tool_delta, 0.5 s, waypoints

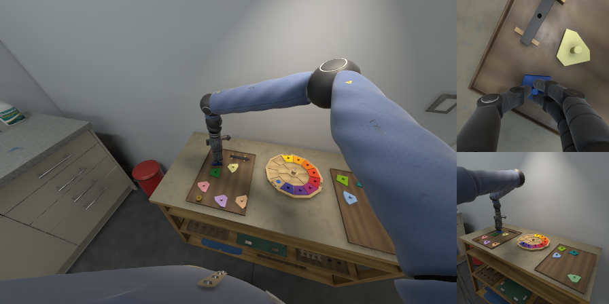R -69 667 617, 0 100 0, 25 0 -97, 1, tips 0 -14 177, 15 10 178, -15 10 178. Base. Camera 703, 0 70 71, 100 0 0

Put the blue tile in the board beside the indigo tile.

R500501492500500500499t500505498i500496499m500497499
